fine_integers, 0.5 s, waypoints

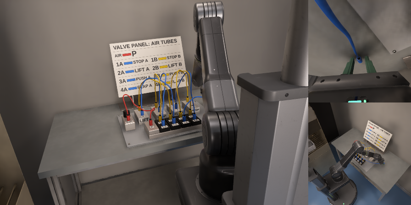R 694 -211 19, 42 -25 -87, 50 86 0, 32. Base. Camera -451 244 523, 92 -9 -38, -13 -99 -7
69361,-21067,1904,6899,25479,-1835,3214,0,0,0

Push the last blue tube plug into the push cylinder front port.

69365,-21064,1908,6894,25469,-1841,14,-3,-11,1
